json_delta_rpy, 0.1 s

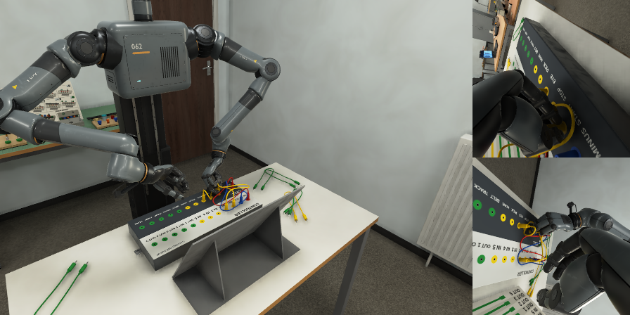R 394 -86 222, 51 54 -67, -72 69 0, 24, tips 17 27 123, 25 67 125, 6 67 124, -13 40 67. L 281 137 75, 50 8 -86, -2 100 8, 3, tips 16 -31 123, 24 -51 124, 6 -50 124, -13 -41 58. Base. Camera 1104 -448 763, -68 57 -46, 63 77 2

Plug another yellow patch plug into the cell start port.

{"left": {"position": {"x": 0.0, "y": 0.0, "z": 1.0}, "grip": 0.00}}
